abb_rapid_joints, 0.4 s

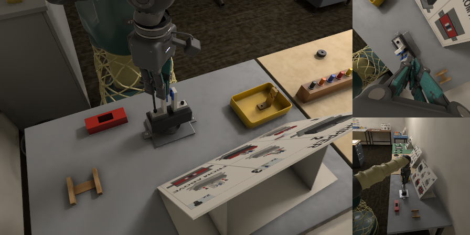R joints 132 26 64 97 -53 -83 15, 701 -19 194, -1 -1 -100, 71 -70 0, 4. Torso joints 463. Camera 1069 -88 601, -55 17 -81, 30 96 0
MoveAbsJ [131.8,25.6,64.3,97.3,-53.5,-82.9,14.9], vmax, fine, tool0;
g_MoveTo 4.1;
Set_torso [463.4];

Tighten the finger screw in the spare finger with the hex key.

MoveAbsJ [133.8,24.8,61.3,97.2,-51.6,-81.3,30.1], vmax, fine, tool0;
g_MoveTo 0.4;
